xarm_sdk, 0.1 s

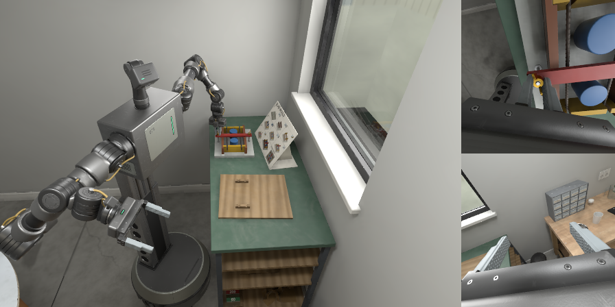R 460 -474 557, 93 21 -31, 21 -98 -1, 110. L 85 630 96, 0 0 -100, 100 10 0, 17. Base. Camera 853 -840 1229, -32 71 -62, 91 42 0
right.set_servo_cartesian([460.1, -473.6, 556.6, -177.7, -71.7, 10.1])
right.set_gripper_position(850)
left.set_servo_cartesian([85.1, 629.6, 95.7, -180.0, 0.2, 95.6])
left.set_gripper_position(134)
base.move(0.0, 0.0, 0.0)

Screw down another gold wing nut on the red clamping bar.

right.set_servo_cartesian([460.4, -473.5, 556.6, -177.7, -71.7, 10.2])
left.set_servo_cartesian([86.0, 630.0, 95.7, -179.9, 0.2, 94.2])
left.set_gripper_position(389)
